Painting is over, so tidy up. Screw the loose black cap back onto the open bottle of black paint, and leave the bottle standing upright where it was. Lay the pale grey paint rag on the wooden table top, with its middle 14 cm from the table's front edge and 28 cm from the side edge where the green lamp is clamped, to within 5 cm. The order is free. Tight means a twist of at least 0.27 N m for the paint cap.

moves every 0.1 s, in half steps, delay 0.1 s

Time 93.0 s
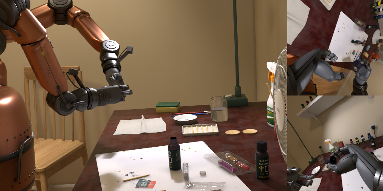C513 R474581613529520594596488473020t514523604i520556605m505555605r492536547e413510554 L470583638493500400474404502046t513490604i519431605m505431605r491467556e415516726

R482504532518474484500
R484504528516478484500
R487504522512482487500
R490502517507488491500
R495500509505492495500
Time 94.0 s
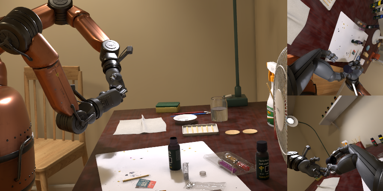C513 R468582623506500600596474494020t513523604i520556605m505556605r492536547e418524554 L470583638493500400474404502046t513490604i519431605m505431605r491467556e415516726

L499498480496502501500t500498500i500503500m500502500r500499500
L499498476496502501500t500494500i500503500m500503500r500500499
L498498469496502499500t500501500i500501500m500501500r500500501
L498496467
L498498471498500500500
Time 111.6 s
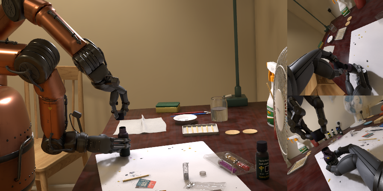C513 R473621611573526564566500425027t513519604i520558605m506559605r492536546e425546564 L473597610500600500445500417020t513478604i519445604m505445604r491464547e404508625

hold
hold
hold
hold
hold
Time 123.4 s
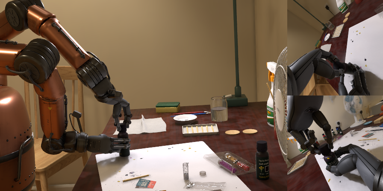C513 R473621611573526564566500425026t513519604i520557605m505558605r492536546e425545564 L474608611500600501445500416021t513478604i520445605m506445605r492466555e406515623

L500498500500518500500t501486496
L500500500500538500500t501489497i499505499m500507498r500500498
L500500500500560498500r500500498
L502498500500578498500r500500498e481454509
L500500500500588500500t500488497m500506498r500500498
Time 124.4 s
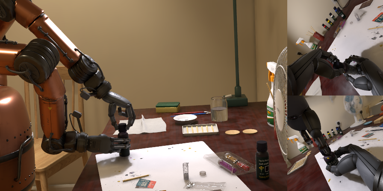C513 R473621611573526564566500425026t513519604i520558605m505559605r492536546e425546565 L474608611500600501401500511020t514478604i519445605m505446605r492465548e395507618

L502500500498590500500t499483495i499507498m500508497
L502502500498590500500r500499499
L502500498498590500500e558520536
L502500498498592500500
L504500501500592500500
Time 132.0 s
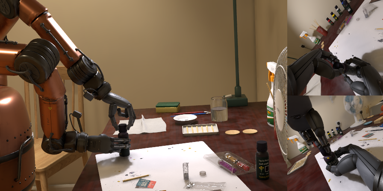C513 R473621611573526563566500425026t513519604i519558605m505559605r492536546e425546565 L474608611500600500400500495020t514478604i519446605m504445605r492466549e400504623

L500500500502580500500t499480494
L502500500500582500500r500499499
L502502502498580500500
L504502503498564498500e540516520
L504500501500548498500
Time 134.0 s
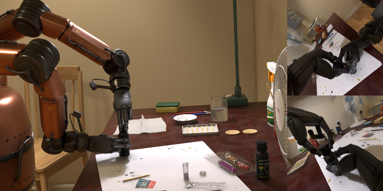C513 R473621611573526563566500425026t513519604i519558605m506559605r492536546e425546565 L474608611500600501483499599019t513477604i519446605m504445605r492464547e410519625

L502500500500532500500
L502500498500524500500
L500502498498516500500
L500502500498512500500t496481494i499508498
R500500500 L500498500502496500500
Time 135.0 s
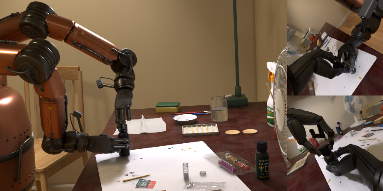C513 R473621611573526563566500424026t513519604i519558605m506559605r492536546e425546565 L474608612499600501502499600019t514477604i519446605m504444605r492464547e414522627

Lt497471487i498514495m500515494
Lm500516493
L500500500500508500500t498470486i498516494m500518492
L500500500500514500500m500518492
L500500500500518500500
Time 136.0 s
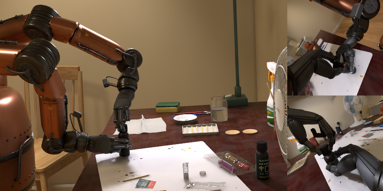C513 R473621610573526563565500424026t514519604i519558605m506558604r492536546e425546565 L474608611500600501522499597018t515476604i520446605m505444605r492464547e417525630

L500500500500516500500
L500500500500510500500
L500500500500508500500
L500500502500508500500t494470486i498515495
L500500502500508500500
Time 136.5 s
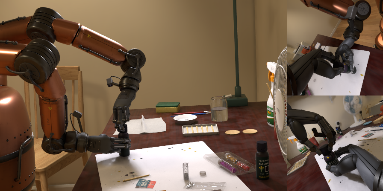C513 R473621611573526563565500424026t514519604i519558605m506558604r492536546e425546565 L474608611500600501532499595018t516476604i520446605m504445605r492464547e418527631

L500500500500508500500
L500500500500508500500t493470486
R498498500 L500500500500508500500
L500500500500508500500
L500500500500508500500t492470486
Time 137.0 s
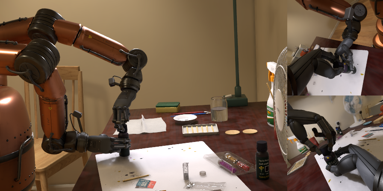C513 R473621611573526563565500424026t514519604i519558605m506558604r492536546e425546565 L474608611500600501538500592018t515476604i520446605m504445605r492464547e419528632

L500500500500508500500
Rt499529489i499485495m499488496 L500500500500508500500
L500500500500512500500
L500500500500516500500
L500500502500516500500
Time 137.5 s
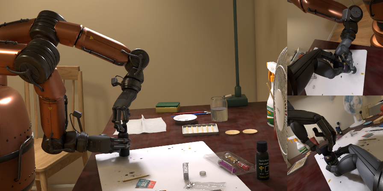C513 R473621611573526563565500424026t513519604i519558605m506558604r492536546e425546565 L474608611499600501546500589018t515476604i520445605m504445605r492464547e421530633

L500500502500512500500t491470486
L498500500500510500500
L500500500502508500500
R500498500500500500500 L500500500500498500500
R498500498t500529489i499483495m499485496
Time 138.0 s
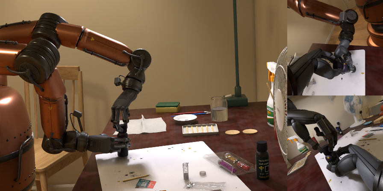C513 R474620611573526563565500424023t513521604i520557605m506558604r492536546e425546565 L473608611499600501552500585018t510475604i520446605m505443605r492464547e421531634

Lt497472487m500519491
L502500502
Rt501528489i497483494m499485494 Lt502472488
hold
Lt507472488
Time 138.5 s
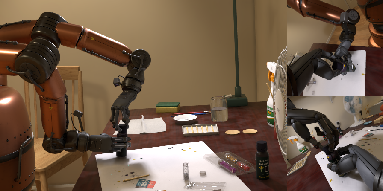C513 R474620611573526563565501424016t512525603i521553604m506554605r492536546e425546565 L473608611498600500550501586017t503475603i520448605m507442605r492464547e421531634

hold
Lt508472488
hold
Lt509471488
hold
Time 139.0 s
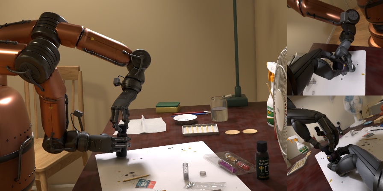C513 R474620611573526563565501424016t512525603i521553604m506554605r492536546e425546565 L473608611498600499550501586018t505475603i521448605m507443605r492464547e421531634

Lt509471487
hold
Rt503526490 Lt508470487m497521491
hold
hold
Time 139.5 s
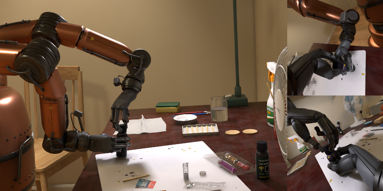C513 R474621611573526563565501424015t512526603i521553604m506554605r492536546e425546565 L473608611499600500551501586018t509475604i521448605m504443605r492464547e421531634

hold
Lt508470486
hold
hold
hold
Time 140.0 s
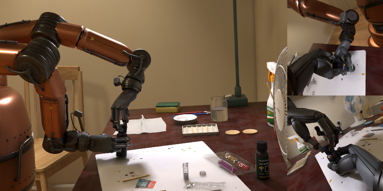C513 R474621611573526563566500425014t513526604i521553604m506553605r492536547e425545565 L473608611499600500551501586017t510475604i520447605m501443605r492464547e421531634

hold
Li497515494m503521490
hold
hold
Rt504525489
hold
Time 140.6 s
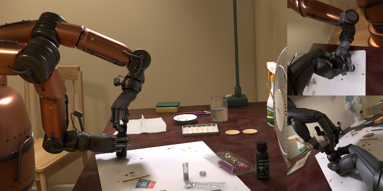C513 R474621611573526563566500425014t513526604i521553604m506553605r492536547e425545565 L473608611499600500551501586018t510475604i519447605m501444605r492464547e421531634

hold
hold
hold
Lt508470486
hold
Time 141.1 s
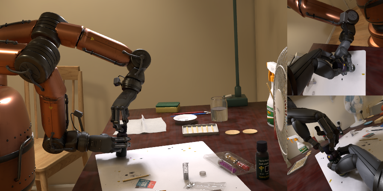C513 R474621611573526563566500425014t513526603i522553604m506553605r492536547e425545565 L473608611499600500551501586018t510475604i519447605m501444605r492464547e421531634

hold
hold
hold
hold
hold
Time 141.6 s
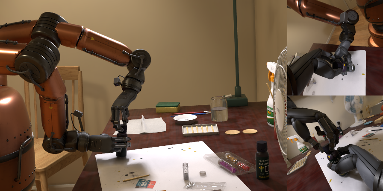C513 R474621611573526563566500425014t513526603i521553604m506553605r492536547e425545565 L473608611499600500551501586018t510475604i519447605m501444605r492464547e421531634

hold
Rt504524490i496484494
hold
hold
hold
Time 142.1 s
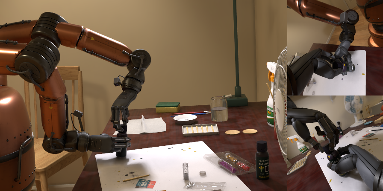C513 R474621611573526563566500425014t514526603i520553604m506553605r492536546e425545565 L473608611499600500551501586018t510475604i519447605m501444605r492464547e421531634

hold
hold
hold
hold
hold
hold
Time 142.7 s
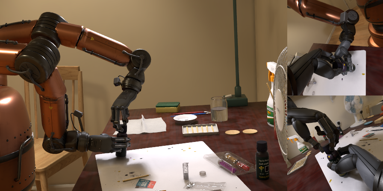C513 R474621611573526563566500425014t514526603i520553604m506553605r492536546e425545565 L473608611499600500551501586018t511475604i519447605m501444605r492464547e421531634

hold
hold
hold
hold
hold
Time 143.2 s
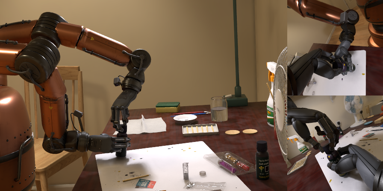C513 R474621611573526563566500425014t514526603i520553604m506553605r492536546e425545565 L473608611499600500551501586018t511475604i519447605m501444605r492464547e421531634

hold
hold
hold
hold
hold
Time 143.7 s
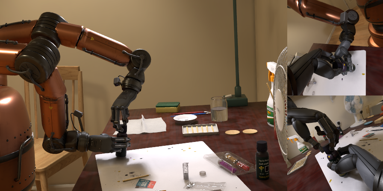C513 R474621611573526563566500425014t514526603i520553604m506553605r492536546e425545565 L473608611499600500551501586018t511475604i519447605m501444605r492464547e421531634

hold
R500498500500500500500 L500500500500500500500i498517493m503522489
hold
Rt501524490
hold
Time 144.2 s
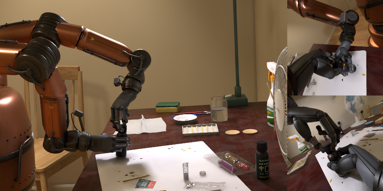C513 R474621612572527564566500425012t515527603i520552604m506551604r492536547e425545565 L473608610498600499552502586017t512476604i519448605m500445605r492464547e421531634

hold
R500498500500500500500 L500500500500500500500
hold
hold
hold
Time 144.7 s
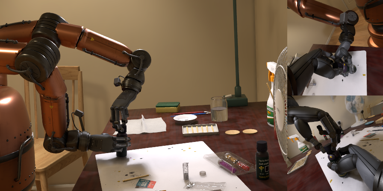C513 R474620612572527564566500425011t514527603i520551604m506550604r492536547e425545565 L473608610498600499552502585017t513476604i519448605m500446604r492464547e421531634

R500498500500500500500 L500500500500500500500t503469486i498516494
hold
hold
hold
Lt502469486i499516494
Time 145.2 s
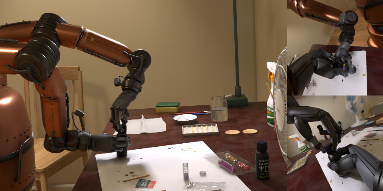C513 R475620612572528564567500425011t514527603i520551604m506550604r492536547e425544565 L473608610498600499553502585017t513476604i518447605m500446604r492464547e421532634

Rt500512496i499494498m499495498 Lt500484495i499508498m504511496
Rt500499500i500499500m500499500 Lt501500500i500501500m500501500
R498500500t500498500i500502500m500502500 Lt500502500i500498500m499498500
R498500500t500497500i500504500m500504500 Lt501503500i500496500m498497500
Rt500491501i500511501m500513500r500499502 L500500500t500510500i500489500m499489500r500501502
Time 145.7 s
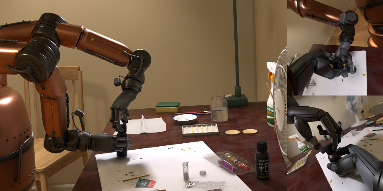C513 R475620612572527564567500425016t514524603i520553604m506552605r492536546e425545565 L473608610498600499553502585022t513479604i518445605m500444605r492464547e421531634

Rt499481501i501521501m500522500r500499504 Lt500517500i500480500m502481500r500501504
Rt499484501i500516501m500518500r500497506 Lt500513500i501485500m503487500r500501504
Rt499491500i500509500m500509500r500498506 Lt500507500i501493500m504494500r500501505
Rr500499505 Lt500501500i501500500m504500500r500501504
Li501501500r500501503
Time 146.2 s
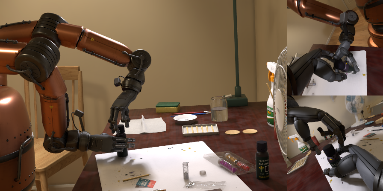C513 R474620612572527564566500425052t513507604i520572605m506573605r492533553e425545565 L473608610498600499552502585053t513494605i519428605m502428605r492466553e421532634

Lm502500500r500500502
hold
hold
hold
L501500504500498500500
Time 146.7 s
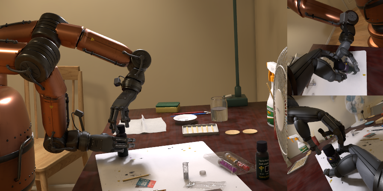C513 R474620612572527564566500425052t513507604i520572605m506572605r492533555e425545565 L473608610498600499552502585052t513493605i520428605m505428605r492466555e421532634

L503500508502496498500
R496500497 L503500508503496496500
R491500495502502498500 L500500502
R489500492502504498500 L494500497
R491500493 L490500497
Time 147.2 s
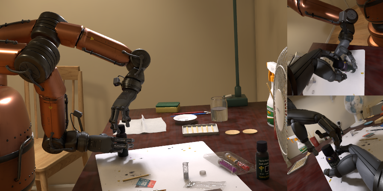C513 R473621611573526564566500425052t513507604i520572605m506572605r492533555e425545565 L473608611500600500550500586052t513493605i520428605m505428605r492466555e421531634

R491498493 L490498497
R487498492 L490498497
R485500492 L492500497
R487500494 L494500499
R491498495 L496500499
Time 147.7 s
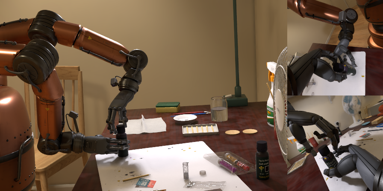C513 R470621609573526563565500424052t513507604i520572605m506572605r492533555e424546563 L471608611500600500551500586052t513493605i520428605m505428605r492466555e419529632

R492498497
R494500499
hold
hold
hold
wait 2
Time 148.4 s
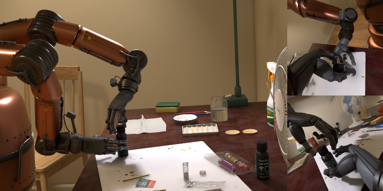C513 R469621608573526563565500424052t513507604i520572605m506572605r492533555e424546562 L471608610500600500551500586052t513493605i520428605m505428605r492466555e419529632

L498498500
hold
hold
hold
hold
hold
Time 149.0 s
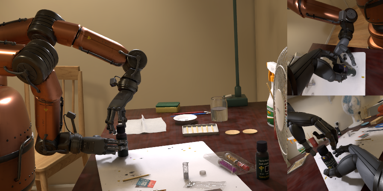C513 R469621608573526563565500424052t513507604i520572605m506572605r492533555e424546562 L470608610500600500551500586052t513493605i520428605m505428605r492466555e419529631

R500498500500498500500t500502500i500499500 L500500500500478500500t500498500i500501500m500502500
R502498500t500510500i499495500m499496500 L500500500500452500500t500487499i500506500m500506499r500500499
R504500503500498498500t500504500i500495500m499495500 L500500500500428500500t500494500i500503500m500503500r500501500
R505500505t500509500i500495500 L500500500500408500500t501483497i499509499m500509498r500500498e456452466
R503500505t501519496i499490499m500490498r500500498 L502500500500398500500t500505500i500499500m500499500r500500501
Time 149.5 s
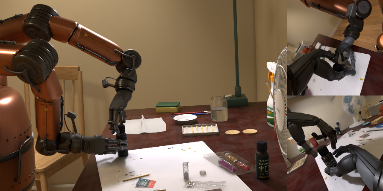C513 R469620608573526564566500425043t513513604i520568605m505569605r492533555e424546563 L471608610500600500521500598041t513485604i520432605m505433605r492466555e415523629

R504498503t500498500i500500501m500499500r500500501 L502498502502400500500
R504498503i500502500r500500501 L500500502502418500500e452474467
R504498503t500489501i501504500m500504501 L500500502500442500500
Ri500502500m500502501 L500500500500468500500
Rt500498500i500501500
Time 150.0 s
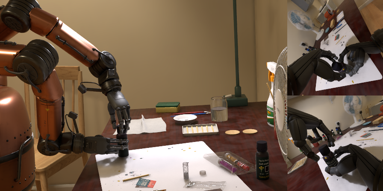C513 R470620609573525564566500425041t513513604i520567605m505567605r492533556e424546563 L471608611499600500444499583046t513490604i520432605m505432605r492466556e403514620

hold
R500500500t500506500i500495500m500494500 Lt500499500
Lt500491500i500504500m500503500r500500499
Ri500495500m500494500 Lt500497500i500503500r500500499
Rt500504500i500495500m500494500 Lt500488498i500506499m500505499
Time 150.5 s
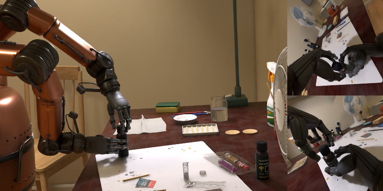C513 R471621609573525564566500425037t513514605i520564605m505564606r492533556e424546563 L471608611499600500440499580044t513488604i520432605m505432605r492466556e402513620

Rt500504500i500495500m500494500 Lt500502500i500501500m500501500r500500501
Rt500504500i500495500m500499500 Li500499500r500500501
Rt500501500i500499500m500498499
Rt501512497i499494498m500493497r500500499 Li500499500
Rt502524493i499489497m500487495r500500497
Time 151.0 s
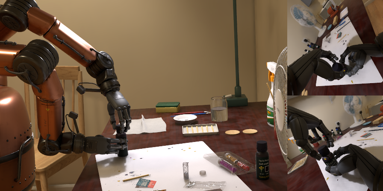C513 R471621609573525564566500425031t513516605i520560606m505560606r492533556e424546563 L471608610499600500440499580039t513486604i520435605m505435605r492466556e402513620

Rt503532489i498485496m500484494
Rt503530489
Rt503531489i498484496m499484494r500500498
Rr500500498
Ri499484495r500500498
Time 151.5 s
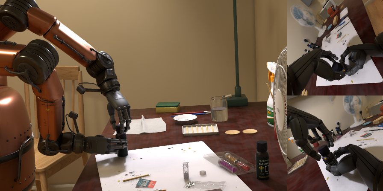C513 R471621609573525564566500425027t513519604i519559605m506559605r492534552e424546563 L471608611499600500440499580040t513487604i520434605m505435605r492466556e402513620

hold
Rr500500498
hold
hold
Rt503531488i498485495r500501498
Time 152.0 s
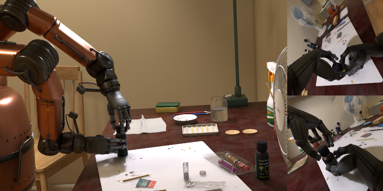C513 R471621609573525564566500425027t513518605i520558605m505558605r492534549e424546563 L471608611499600500440499580040t513487604i520434605m505435605r492466556e402513620

hold
hold
hold
Rr500501499
Rt502521494i498490497m499489496
Rt500505499i500498499m500497499r500500501
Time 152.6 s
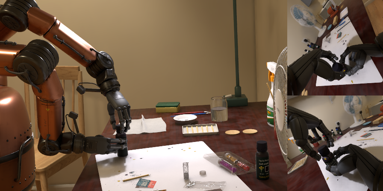C513 R471621609573525564566500425027t513519604i521558605m505558605r492535547e424546563 L471608611499600500440499580040t513487604i520434605m505435605r492466556e402513620

Rt500499500i500501500m500501500r500499501
Rt500497500i501504500m500504500
Rt500495500i500506500m500506500
Rt500497500r500499504
Rt500499500i499502500m500502500r500499505
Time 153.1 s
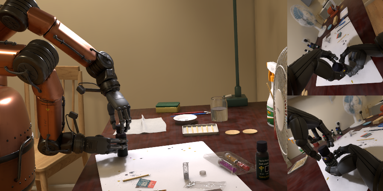C513 R471621609573525564566500425035t513515604i521562605m505562605r492534548e424546563 L471608611499600500440499580040t513487604i520434605m505435605r492466556e402513620

Rt500501500r500499505
Ri500499500r500500504 L500500502
R502498502t500501500i500499500 L501500504
Rt500505500i500495500m500494500
R502500502t500505500 L502498502
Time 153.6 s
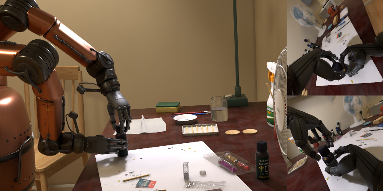C513 R471620610573525564566500425037t513514604i520564605m505564606r492533555e424546563 L471608611499600500440499580040t513487604i520434605m505435605r492466556e402514620

Rt500505500i500495500m500494500
Rt500499500i500498500m500499500
Rt500509498i499496499m500495498
Rt501521494i499491498m500490496r500500498
Rt503532489i498486496m499485494
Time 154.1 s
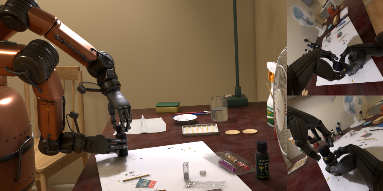C513 R471621610573525564566500425029t513517604i520559605m505559605r492533555e425546563 L472608611499600500440499580040t513487604i520434605m505435605r492466556e403513620

Rr500500497
Rt503530489i498485496m499484494
Rr500500498
Rr500500498
hold
Rr500500498
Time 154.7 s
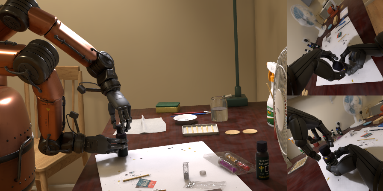C513 R471620610573525564566500425027t513519604i519559605m505559605r492534551e425546563 L472608611499600500440499580040t513487604i520434605m505435605r492466556e402513620

hold
hold
Rt502529489i499484495r500501498
hold
hold
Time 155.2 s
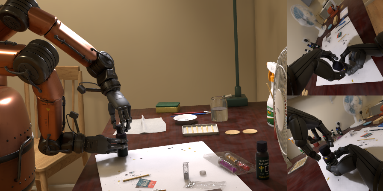C513 R471620610573525564566500425027t513519604i520559605m505559605r492534548e425546563 L472608611499600500440499580040t513487604i520434605m505435605r492466556e402513620

hold
Rt502530489r500501499
hold
Lt500499500i500501500m500501500
Lt500488500i500512500m500511500
